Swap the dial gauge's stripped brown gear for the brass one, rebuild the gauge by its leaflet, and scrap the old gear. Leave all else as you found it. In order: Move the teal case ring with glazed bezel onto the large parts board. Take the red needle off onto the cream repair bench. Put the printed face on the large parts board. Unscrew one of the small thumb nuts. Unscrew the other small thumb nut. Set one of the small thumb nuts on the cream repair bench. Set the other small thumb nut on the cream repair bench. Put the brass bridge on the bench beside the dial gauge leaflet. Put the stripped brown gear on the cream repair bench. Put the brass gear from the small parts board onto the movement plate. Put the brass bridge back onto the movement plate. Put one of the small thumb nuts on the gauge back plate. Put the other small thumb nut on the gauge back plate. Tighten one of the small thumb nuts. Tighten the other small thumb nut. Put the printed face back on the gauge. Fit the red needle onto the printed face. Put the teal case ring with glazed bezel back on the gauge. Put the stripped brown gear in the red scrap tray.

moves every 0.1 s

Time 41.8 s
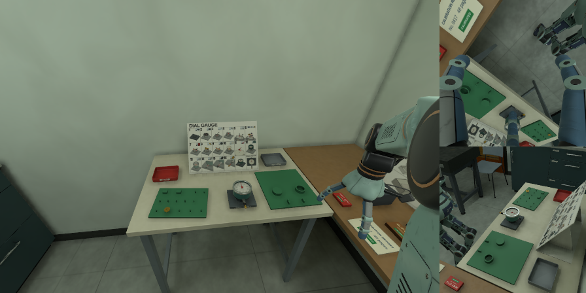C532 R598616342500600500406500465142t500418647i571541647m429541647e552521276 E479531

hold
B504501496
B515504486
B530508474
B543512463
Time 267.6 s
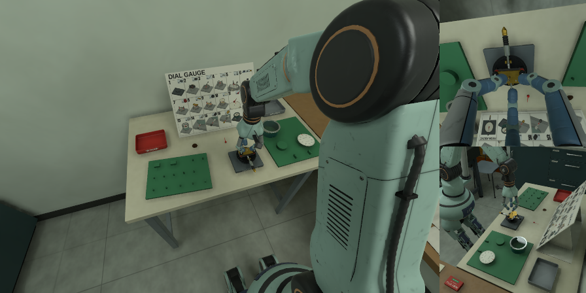C551 R523636362502600504403501524022t500481647i516509647m483509647e535521291 E483550

R496500498499450496500
R496501498499451496500
R495501499498451497500
R495501499498451497500
R495501499498451496500
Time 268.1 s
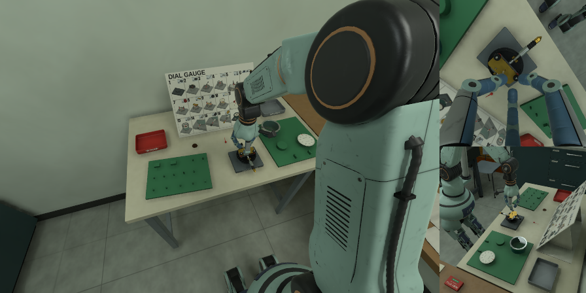C551 R520636361505600504423507436022t500481647i516509647m483509647e534521291 E483550

R496501498498451496500
R496502499498459497500
R497503499498470498500
R499505499499483499500
R500506500
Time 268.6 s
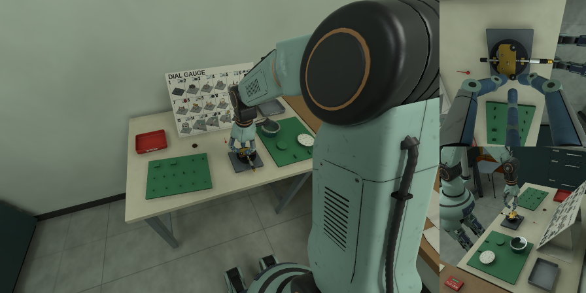C551 R519638360507600505479506402022t500481647i516509647m483509647e533522291 E483550

R500504500500499500500
hold
R500500500500500500500
hold
R500501500t500501500i499499499m502499499
R499507500i499500500m501500500
R499512500
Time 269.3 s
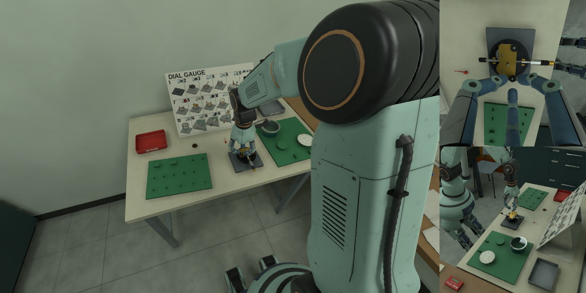C551 R519640360507600505480506402020t500482646i515509646m484509647e532523292 E483550

R500512500
R500508500
R500504500
hold
hold
Rt500505500i496497500m505497500
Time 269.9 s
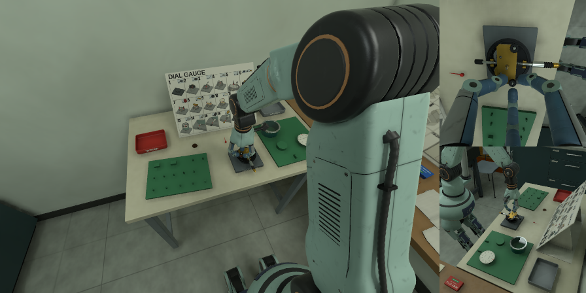C551 R518644360507600505480506402020t500482646i515509647m484509647e532524294 E483550

hold
Rt500505500i496497500m505497500
Rt500505500i495497500m505497500
Rt500499500i495497500m501499499
Rt500502499i498499499m504498498
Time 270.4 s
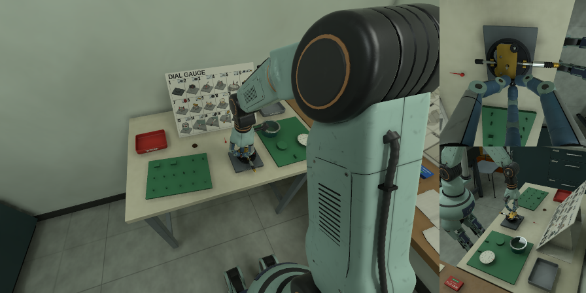C551 R518643360507600505480506402010t500486647i510506648m488507648e532524294 E483550

Rt500505497i495497496m508495495
Ri496498497m507496497
hold
R501501500500504500500t500504499
R501501500502524501500m506496497
R500501500503547502500i495497498
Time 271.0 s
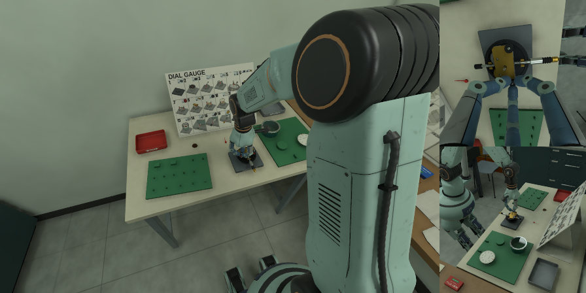C551 R519643360507600505457508410008t500488647i510505647m489507647e532524294 E483550

R500501500504558503500t500504498i495497497m507495496
R500501500504560503500t500505498i494497497m508494496
R500501500504559503500i493498497
R500501500504559503500
R501501500504560503500
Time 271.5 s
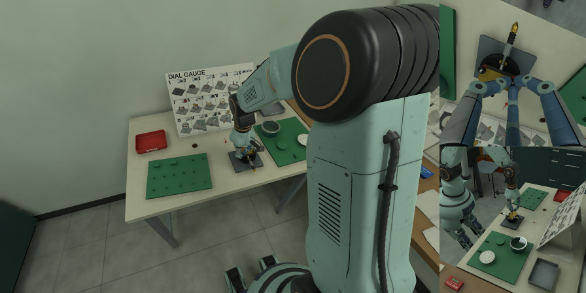C551 R518643360507600505400507499007t500489646i510505646m490506647e532524294 E483550

R501501500504560503500
R500501500504560503500
R500501500504560503500
R500502500504559503500
R500502500504559503500
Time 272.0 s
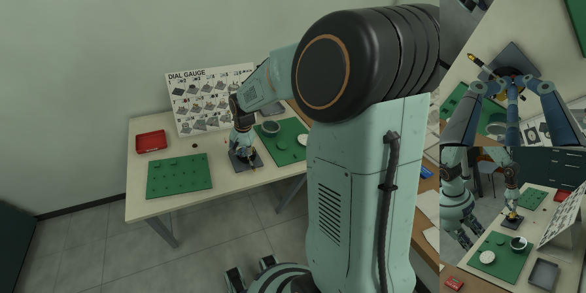C551 R518643360507600505456499590006t500490646i510505647m491506647e532524294 E483550

R501501500504559503500
R501502501505559503500
R500502500505560503500t500503498m505497496
R500502500504560503500
R501502500504560503500i492498496m503498498
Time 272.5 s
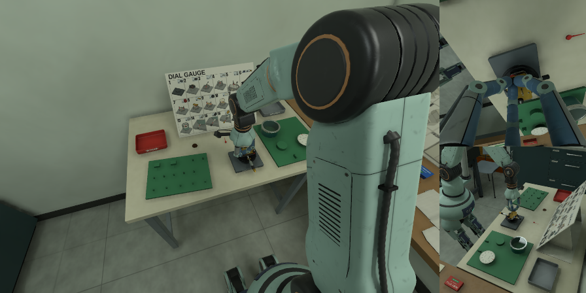C551 R518643360507600505561492579003t500490646i510505646m493504645e532524294 E483550

R501502500504560503500
R500502500504559503500m502499500
R501502500505560503500i495498498
R501503500505560503500
R500503500504559503500
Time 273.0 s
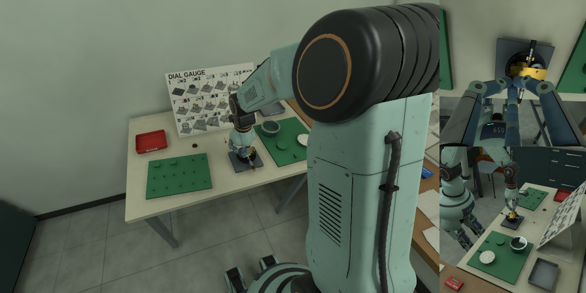C551 R519643360507600505598494479002t500490645i508503645m493504645e532524294 E483550

R500503500504559503500
R500503500504551503500i496499498m504498498
R500502501501511501500t500500499i499500499m501500499
R501501501497466498500t500496501i503503501m496502501
R501499501496445497500t500493501i507504501m493505501
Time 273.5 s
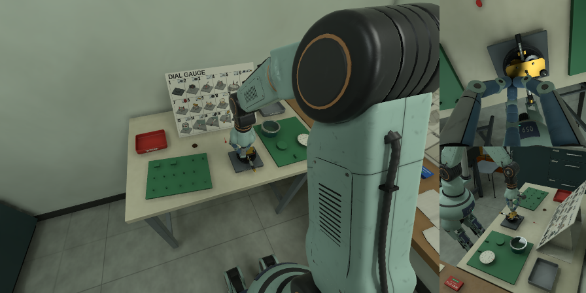C551 R519643360507600505593495463006t500488646i509505645m491504645e532524294 E483550

R500498500496441497500t500494502i507504502m493505502
R500498500496442497500t500496501
R500499500496441497500
R500500500496441497500
R500500500496441497500
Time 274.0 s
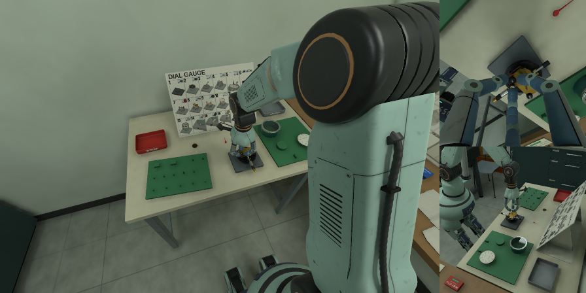C551 R519642360507600505574491567018t500483647i515508647m485508647e532523293 E483550

R500500500496441497500
R500500500495440497500
R500500500495442497500
R500500500496442497500
R500500500496441497500
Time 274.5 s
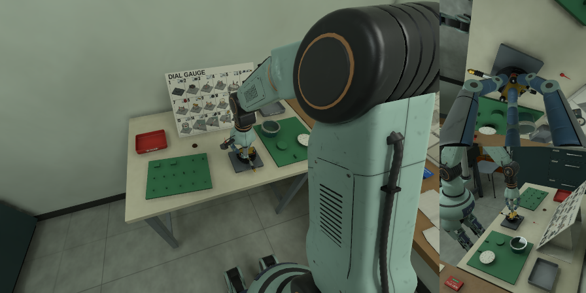C551 R519642360507600505473497596018t500483647i515508647m485508647e532523293 E483550

R500500500496440497500
R500500500496440497500
R500500500496441497500
R500501500495441497500
R500502500496441496500
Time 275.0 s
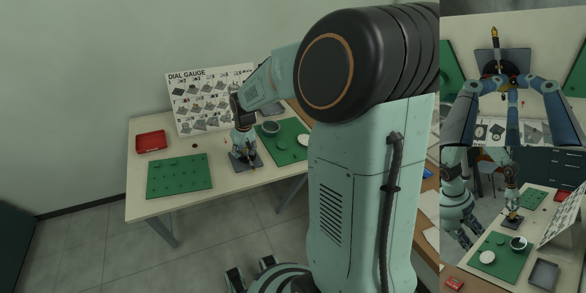C551 R519643360507600505402506517018t500483647i515508647m485508647e532524294 E483550

R500502500496441497500
R500502500496442497500
R500503500496442497500
R500502500496441497500t500506500i495497500m505497500
R500501500496441497500
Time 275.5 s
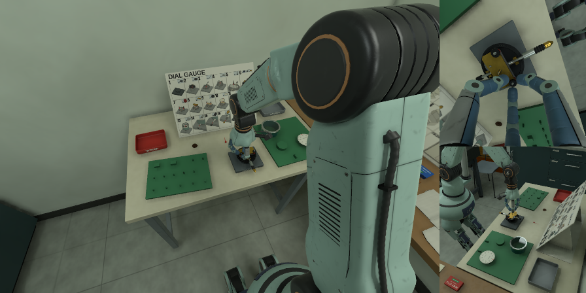C551 R519644360507600505442508419013t500486647i513507647m487507647e532524294 E483550

R500500500496445497500t500506500i494497500m505497500
R500500500498466498500i494497499m501500499
R500501500499487499500t500504498i496498497m505498497
Rt500506496i493496495m509496495
hold
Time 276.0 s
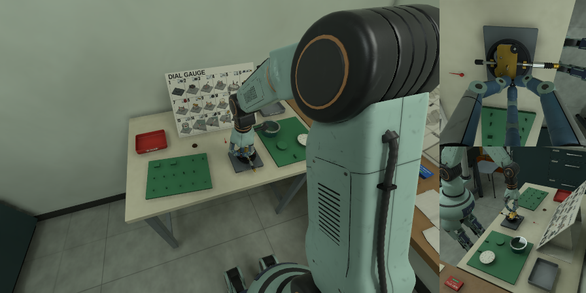C551 R519644360507600505481506402008t500489646i510506646m488506647e532524294 E483550

R500500499501505500500
R500500499502525501500t500504498m508497497
R500501500503547503500t500503499i495497498m507498497
R500501500504557503500i496499498m506497497
R500501500504559503500i495500498
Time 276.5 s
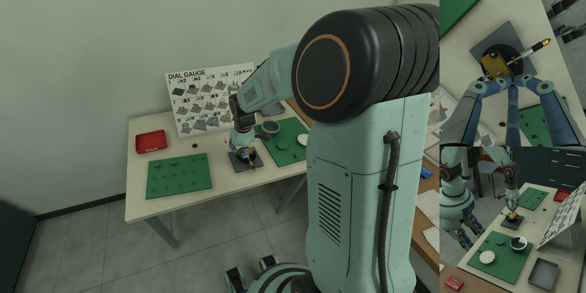C551 R519644360507600505422509438006t500489646i510504646m489507647e532524294 E483550

R500501500504559503500t500504499i494500498m506495497
R501501501504560503500t500504498
R500501501504559503500m506495496
R500502500504558503500i493499497
R500502500504559503500t500502499
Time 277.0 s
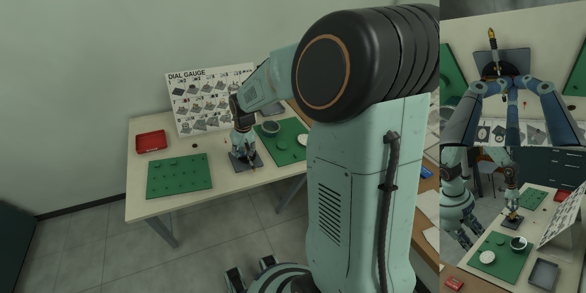C551 R518643360507600505410504543004t500491645i509505646m491505645e532524294 E483550

R500502501505560503500
R501502501504559503500
R501502501504558503500i494498497m504498499
R501502501504560503500
R501502500504559503500
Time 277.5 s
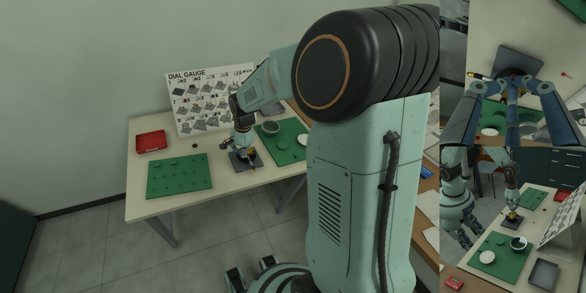C551 R518643360507600505499495600003t500491645i509504646m492504645e532524294 E483550

R501502500504560503500
R501502500504559503500
R501502500505560503500
R501502500505559503500
R501502500504559503500
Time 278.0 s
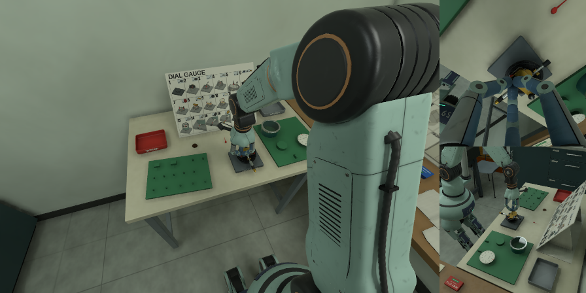C551 R518643360507600505589491544002t500491645i508504645m492504645e532524294 E483550

R501502500504558503500
R501502500504559503500t500503499m502499499
R501502500504560503500
R501503500504559503500i495498498m503498498
R501502500504551503500t500502499i497499499m502499499
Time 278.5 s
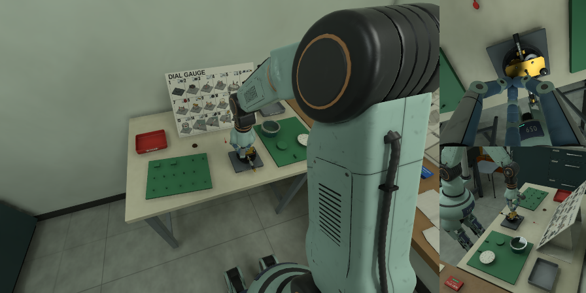C551 R519643360507600505580498440001t500491645i508504645m492504645e532524294 E483550

R501501500501510500500t500501500i499500500m501499500
R501501501497465498500t500499500i501501500m499500500
R500500500496445497500t500496500i504502500m497502500
R500499500496441497500t500495500i505502500m496503500
R500498500496440497500
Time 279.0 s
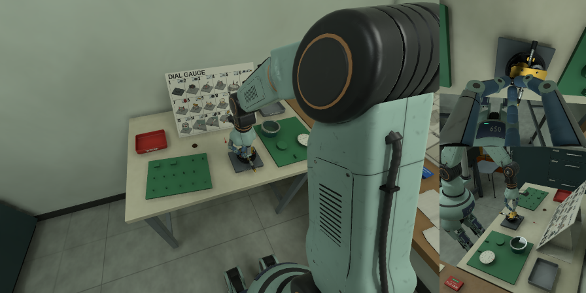C551 R518643360507600505600493506009t500487646i511505645m489506645e532524294 E483550

R500498500496441497500t500497501i503502501
R500499500496440497500i502502501m498502501
R500500500496441497500t500498500i502502501m498502501
R500500500496440497500t500498500
R500500500496442497500m498501501
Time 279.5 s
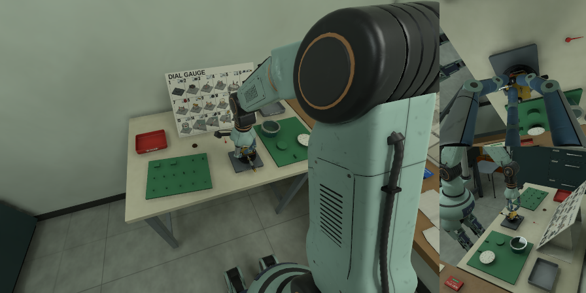C551 R518642360507600505537492592016t500483646i514508646m487508646e532523293 E483550

R500500500495441497500
R500500501495441497500
R500500501496441497500
R500500500496440497500
R500500500496441497500
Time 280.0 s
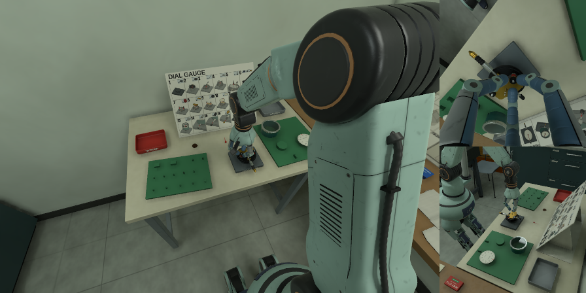C551 R519642360507600505433501574017t500483646i514508646m486508646e532524293 E483550

R500500500496440497500
R500501500496441497500
R500502500496442497500
R500503500496442497500
R500503500496441497500
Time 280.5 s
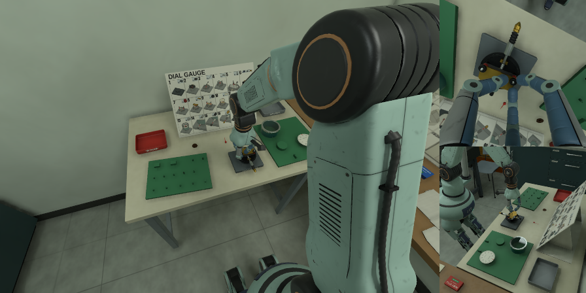C551 R519643360507600505404508472017t500483646i514508646m486508646e532524294 E483550

R500502500496441497500
R500502500496442497500t500504500i497498500m504498500
R500501500496441497500
R500500500496445497500t500504500i496498500m504497500
R500500500498466498500t500504500i496498500m504497500
